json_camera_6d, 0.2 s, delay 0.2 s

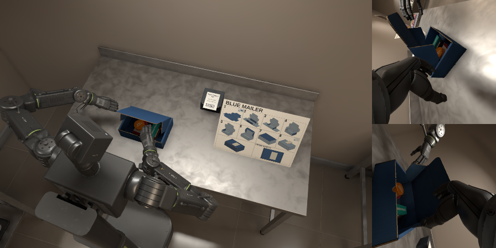R -178 56 1438, 23 -29 93, -55 -83 -12, 66, tips 13 0 105, 18 79 105, 3 78 106, -10 80 102, -23 81 89. L -416 -86 1570, 11 12 99, -96 -26 14, 60, tips 13 -3 105, 18 -76 105, 4 -75 106, -10 -76 102, -23 -78 91. Base. Camera 1444, 0 -50 -87
{"right": {"position": [-0.178, 0.056, 1.438], "rotation": [-0.805, 0.478, 0.352, -0.546, -0.829, -0.123], "gripper": 0.066, "thumb": [0.013, 0.000, 0.105], "index": [0.018, 0.079, 0.105], "middle": [0.003, 0.078, 0.106], "ring": [-0.010, 0.080, 0.102], "little": [-0.023, 0.081, 0.089]}, "left": {"position": [-0.416, -0.086, 1.570], "rotation": [-0.269, 0.959, -0.089, -0.956, -0.255, 0.142], "gripper": 0.060, "thumb": [0.013, -0.003, 0.105], "index": [0.018, -0.076, 0.105], "middle": [0.004, -0.075, 0.106], "ring": [-0.010, -0.076, 0.102], "little": [-0.023, -0.078, 0.091]}, "base": [0.000, 0.000, 0.000]}

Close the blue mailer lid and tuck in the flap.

{"right": {"position": [-0.215, 0.039, 1.416], "rotation": [-0.950, 0.219, 0.223, -0.284, -0.902, -0.326], "gripper": 0.066, "thumb": [0.013, 0.000, 0.105], "index": [0.018, 0.079, 0.105], "middle": [0.003, 0.079, 0.106], "ring": [-0.010, 0.080, 0.102], "little": [-0.024, 0.080, 0.089]}, "left": {"position": [-0.381, -0.138, 1.609], "rotation": [-0.266, 0.868, -0.419, -0.964, -0.232, 0.131], "gripper": 0.061, "thumb": [0.013, -0.003, 0.105], "index": [0.018, -0.076, 0.105], "middle": [0.004, -0.076, 0.106], "ring": [-0.010, -0.076, 0.102], "little": [-0.023, -0.077, 0.091]}, "base": [0.000, 0.000, 0.000]}
